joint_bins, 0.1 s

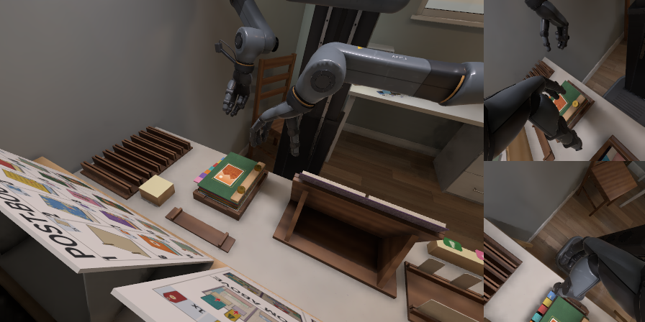R joints -50 56 -45 137 -12 -66 -127, 150 -252 165, 65 -2 -76, -76 -12 -64, 41, tips 16 18 124, 26 75 124, 6 76 124, -13 40 67. L joints 15 38 -72 125 34 -66 -25, 270 -15 182, 8 16 -98, 20 96 17, 93, tips 16 8 123, 29 -102 124, 6 -102 124, -18 -102 121. Torso joints 930. Base. Camera 746 123 513, -69 -35 -64, -50 86 8

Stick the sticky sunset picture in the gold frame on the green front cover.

128 128 128 128 128 128 128 109 128 128 128 128 128 128 128 128 128 128 128 128 123 135 126 138 123 127 130 248 128 128 128 128 128 128 128 128 128 128 128 128 128 128 128 128
